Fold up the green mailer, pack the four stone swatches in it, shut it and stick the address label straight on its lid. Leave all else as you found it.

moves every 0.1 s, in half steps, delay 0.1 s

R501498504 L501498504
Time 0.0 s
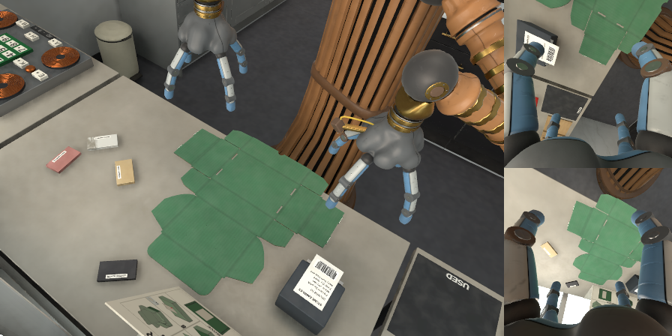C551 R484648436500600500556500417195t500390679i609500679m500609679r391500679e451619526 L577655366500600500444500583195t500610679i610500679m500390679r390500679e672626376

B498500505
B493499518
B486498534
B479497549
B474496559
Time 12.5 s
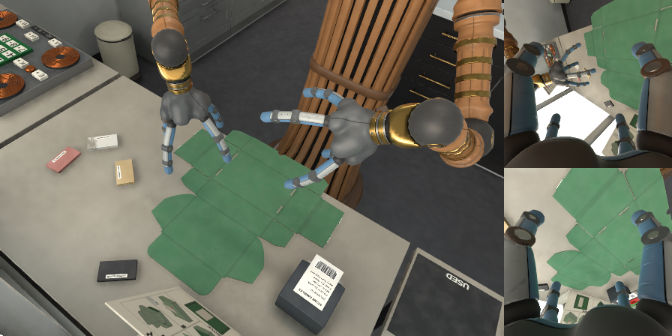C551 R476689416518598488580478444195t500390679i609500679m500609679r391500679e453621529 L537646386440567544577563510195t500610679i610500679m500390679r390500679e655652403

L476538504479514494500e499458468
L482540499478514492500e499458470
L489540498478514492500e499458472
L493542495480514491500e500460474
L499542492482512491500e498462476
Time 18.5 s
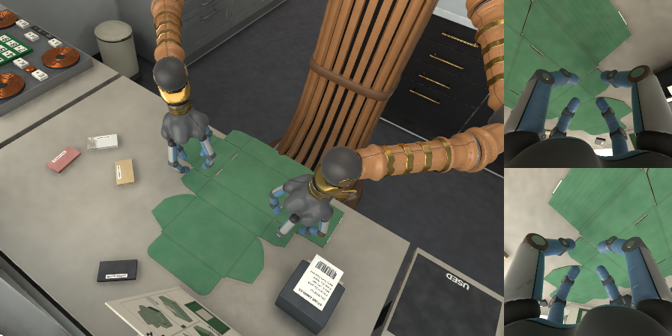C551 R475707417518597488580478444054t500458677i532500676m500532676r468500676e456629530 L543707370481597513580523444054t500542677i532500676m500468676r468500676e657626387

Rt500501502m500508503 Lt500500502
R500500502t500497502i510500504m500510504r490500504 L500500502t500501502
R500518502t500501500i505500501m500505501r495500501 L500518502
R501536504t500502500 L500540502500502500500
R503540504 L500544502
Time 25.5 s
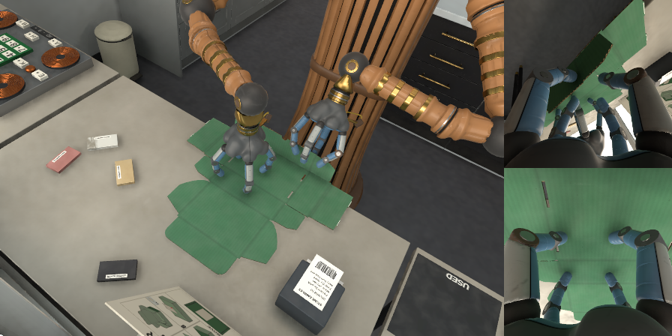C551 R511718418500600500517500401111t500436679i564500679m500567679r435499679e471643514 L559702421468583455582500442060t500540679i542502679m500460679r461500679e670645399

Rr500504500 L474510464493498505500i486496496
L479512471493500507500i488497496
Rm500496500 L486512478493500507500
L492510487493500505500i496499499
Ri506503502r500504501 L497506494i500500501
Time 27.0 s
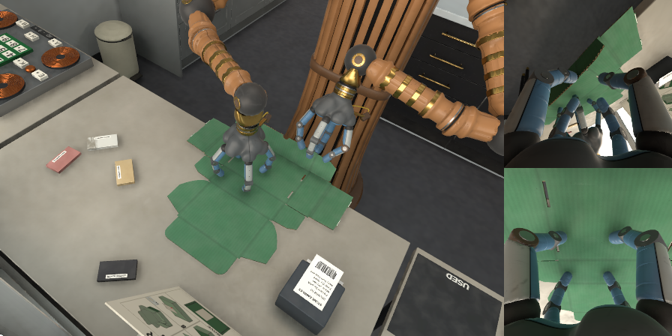C551 R511718418500600500517500401108t500435678i564500679m500563679r436500679e471643514 L566696424472587460582500443060t500540679i541501680m500460679r461500679e674644399

L513478496504500497500
Rm500500499
Rm500501500 L500498500
Ri508501501
Rm500502501
R507514505r499505501 L506502497506502501500t500501500m500499500r499500500
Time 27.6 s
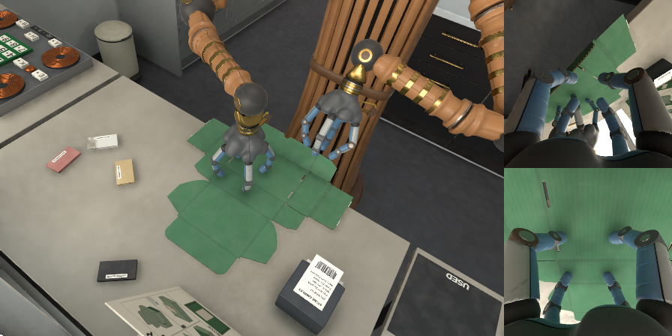C551 R511718418500600500517500401108t500435678i565500679m500563679r436500679e471643514 L568693424473588462582500443060t500540679i540500679m500460679r461500679e675643399

R509496507m500502500 L519504493519504507500
R521482519t500495500i514501501m501507500r493504500 L531506489531508513500i501500500r498500500
R543476537t500493501i509500500m501508500r492500500e494502513 L537506490535508516500t500501500
R555482551t500495500i500499499m500505500r495497499e497508519 L539504491535508516500t500501500i502500500m500499500r498500500
R552498552t500493500i501499499m500508500r493496499e505516517 L537504492535508514500t500501500
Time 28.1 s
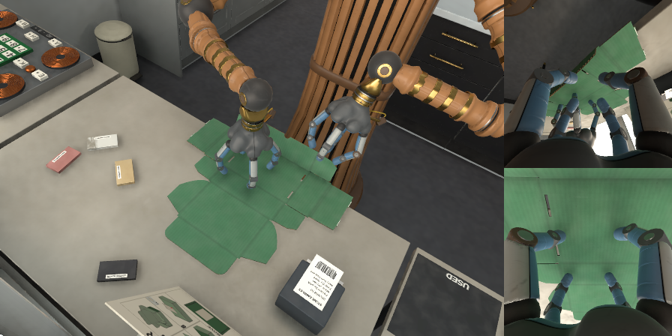C551 R518714423500600500517500402120t500430679i577501680m500570679r429504680e470644517 L574695422464592484578521441063t500541679i541500679m500459679r459500679e702638406

R537514538t500494500i501499499m500507500r494497499e508518513 L533506490537510514500t500502500i502500500m500498500r498500500
R518526519 L531508489537510514500
R503526506 L532508486537508514500t500502500i502500500m500498500r498500500e563480538
R498522502t500499500 L532508486537508516500
R498520502 L531510491535508516500t500501500m500498500r498500500
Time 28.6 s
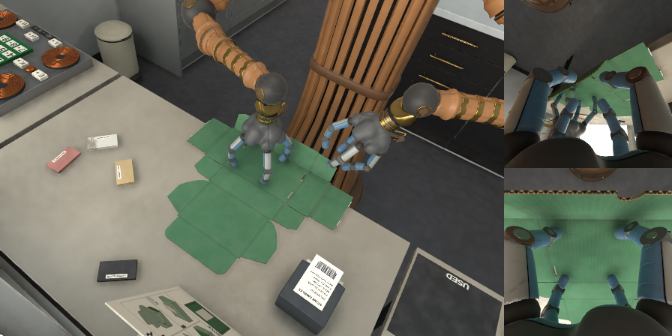C551 R524718430500600500517500402133t500423679i577499678m500576679r424500678e471647520 L582697420452586517569549447067t500544679i543500679m500457679r457500679e721631417

L528518497533506515500t500501500
Rt500499500i500501501r499501501 L514528510527506514500
Rm500502500 L497542527518504511500
Rm500503500 L480542538512502508500
L466526536
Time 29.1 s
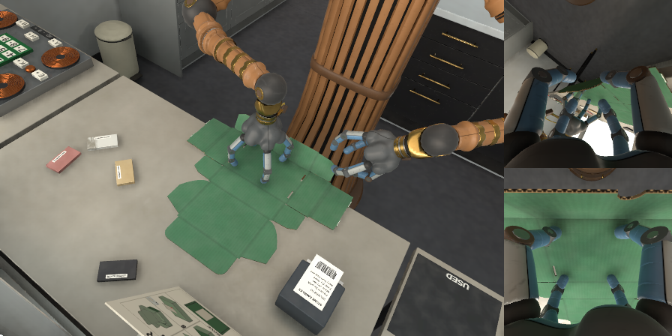C551 R524718430500600499518499402133t500423679i577499678m500576678r423499678e471647520 L586704423443572539559569458070t500545679i544500679m500455679r455500679e724639425

Ri500502502m499504501r498502502 L458510529502500502500
L457500522
L465494506
L473484484
L477478470
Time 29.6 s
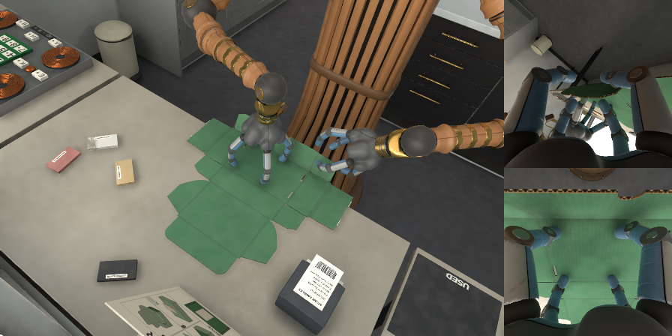C551 R524718430500600500518499402135t500423679i577500679m500578679r424499679e471647520 L576705428442570541558571459070t500545679i544500679m500455679r455500679e716643421

Rr497502501 L476478468e477490470
L471482473498500502500t500499500i499500500m500502500r502500500
Ri501502501 L465484474497500507500t500495499i493500498m500508498r508500498
Rm500502500 L460488480496500511500t500489496i485500495m500516494r515500495
L456492493494500513500t500482493i476500490m500525489r524500490
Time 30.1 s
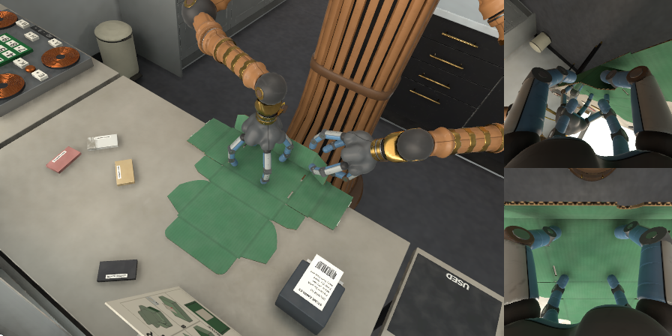C551 R524718430500600500518500402135t500423679i577499679m500578679r424499679e471648520 L568701419440569540555572459065t500544679i541500678m500459678r459500678e710643416

Rr496503501 L456496504494500515500
L460498513494500515500t500495498i494500498m500505498r506500498
L466502524496500513500t500500502i504500504m500496504r496500504
Ri501503501 L473504529497500509500t500505504i510500506m500489507r489500506
L480506528r492500504
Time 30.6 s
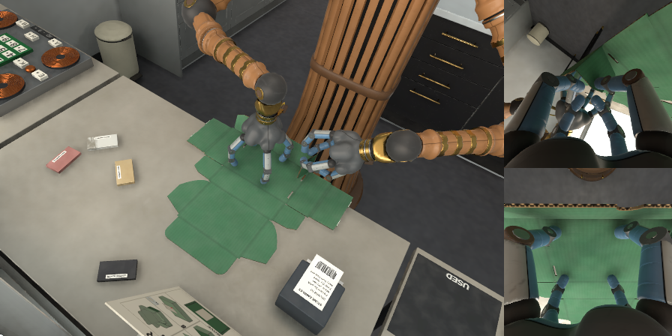C551 R524718430500600500517500402135t500423679i577500679m500578679r423500679e471648520 L557700422432563538546577455036t500531675i525500673m500476673r475500673e706650419

L488506522t500501501i503500502m500497502r497500502
Rr495503501 L493504515t500498500i499500500m500502500r502500500
Rm500501500 L497502509t500497499i496500499m500504499r504500499e500498498
L504498497t500496499i495500498m500505498r505500498e503494495
L511490482t500496499i495500498m500505498r505500498e507490495
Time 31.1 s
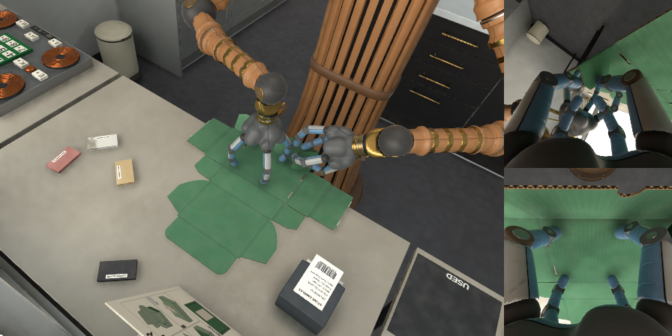C551 R524718430500600500517500402136t500423679i577500679m500578679r424500679e471648520 L555701426432563538545577455039t500531676i528500675m500473675r472500675e705651419

L520484472500500498500t500496499i495500498m500506498r505500498
R498520502m501500500 L528484473501500494500t500496499i495500499m500506499r505500499
Ri502503501r494503501 L532486472504498489500i497500499m500503499r503500499
L534484464503498483500t500503501i505500502m500494502r495500502
L534484450503500479500t500510504i514500505m500485505r487500505
